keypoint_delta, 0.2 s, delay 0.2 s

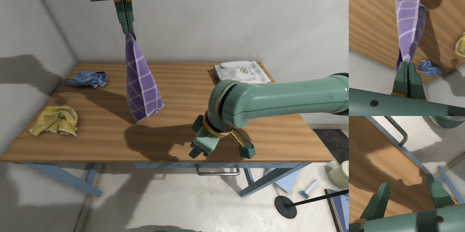R 73 386 207, -17 98 11, -54 0 -84, 60. L -110 118 372, -14 92 37, -93 0 -37, 2. Base. Head 0 50. Camera 1284, 0 77 64, 100 0 0

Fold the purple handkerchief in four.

R500500500 L514501522491501488479500492 B500500500
